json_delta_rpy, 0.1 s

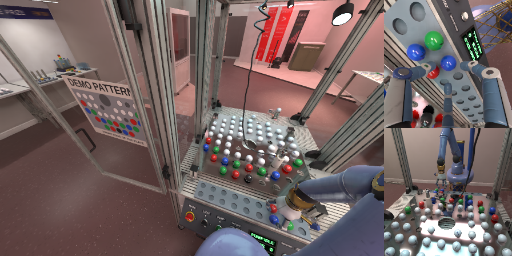R 356 -126 76, 1 0 -100, -50 87 0, 55, tips 0 -36 146, 30 18 147, -30 18 146. Base. Head 20 39. Camera 21 180 778, 73 27 -63, 34 -94 0

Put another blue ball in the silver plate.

{"arm": {"position": {"x": -0.3, "y": -0.5, "z": -3.6}}}
